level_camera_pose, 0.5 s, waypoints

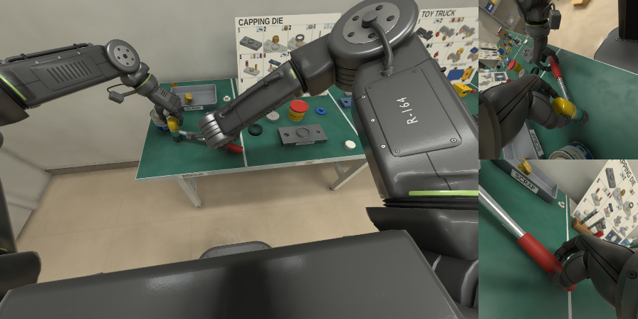R -44 451 359, 0 100 1, 22 -1 97, 22, tips 12 21 104, 19 56 105, 5 55 104, -9 36 47, -18 35 42. L -219 381 397, -16 98 7, -98 -17 11, 20, tips 13 -17 105, 13 -60 105, 5 -38 53, -8 -35 47, -18 -35 43. Base. Camera 480, 0 84 55, 100 0 0
R489613340500600501522499597022t500500500i500500500m500500500r500500500l500500500 L445595349484598507402483511020t500500500i500500500m500500500r500500500l500500500 B500500500

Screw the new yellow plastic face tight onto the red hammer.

R489613340500600500522500598007t502518495i499491497m499493498 L445595349484598507402483511028t499505500i500494500m500500507r500501506l500502505
